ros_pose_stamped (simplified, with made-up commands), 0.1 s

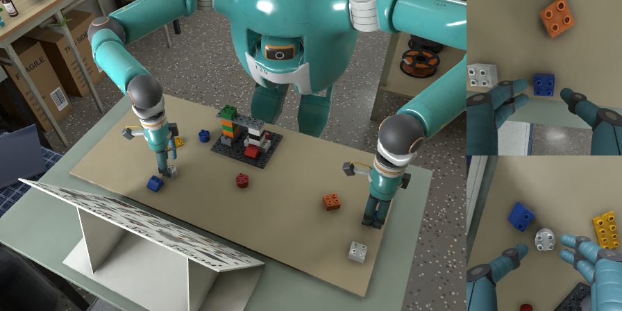R 558 -148 53, 0 0 -100, -90 -44 0, 43, tips 0 -31 145, 12 30 146, -12 29 146. L 525 355 52, 0 0 -100, -100 0 0, 43, tips 0 31 145, 12 -30 147, -12 -29 147. Base. Camera 1056 305 784, -59 -31 -75, -38 92 -8
right_pose: {position: {x: 0.5585, y: -0.1480, z: 0.0532}, orientation: {x: 0.849, y: -0.529, z: -0.001, w: 0.001}}
right_gripper: {position: 0.0430}
right_thumb: {thumb_x: 0.0000, thumb_y: -0.0308, thumb_z: 0.1451}
right_index: {index_x: 0.0115, index_y: 0.0297, index_z: 0.1461}
right_middle: {middle_x: -0.0115, middle_y: 0.0290, middle_z: 0.1460}
left_pose: {position: {x: 0.5254, y: 0.3546, z: 0.0520}, orientation: {x: 0.707, y: -0.707, z: 0.001, w: 0.001}}
left_gripper: {position: 0.0432}
left_thumb: {thumb_x: 0.0000, thumb_y: 0.0308, thumb_z: 0.1454}
left_index: {index_x: 0.0115, index_y: -0.0297, index_z: 0.1466}
left_middle: {middle_x: -0.0115, middle_y: -0.0293, middle_z: 0.1466}
base: {forward: 0.0000, left: 0.0000, turn_left: 0.000}

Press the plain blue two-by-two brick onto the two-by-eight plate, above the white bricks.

right_pose: {position: {x: 0.5581, y: -0.1480, z: 0.0536}, orientation: {x: 0.849, y: -0.529, z: 0.000, w: 0.001}}
right_gripper: {position: 0.0432}
right_thumb: {thumb_x: 0.0000, thumb_y: -0.0309, thumb_z: 0.1451}
right_index: {index_x: 0.0115, index_y: 0.0299, index_z: 0.1461}
right_middle: {middle_x: -0.0115, middle_y: 0.0284, middle_z: 0.1460}
left_pose: {position: {x: 0.5254, y: 0.3546, z: 0.0509}, orientation: {x: 0.707, y: -0.707, z: 0.001, w: 0.002}}
left_gripper: {position: 0.0434}
left_thumb: {thumb_x: 0.0000, thumb_y: 0.0310, thumb_z: 0.1454}
left_index: {index_x: 0.0115, index_y: -0.0290, index_z: 0.1466}
left_middle: {middle_x: -0.0115, middle_y: -0.0291, middle_z: 0.1466}
base: {forward: 0.0002, left: 0.0000, turn_left: 0.000}
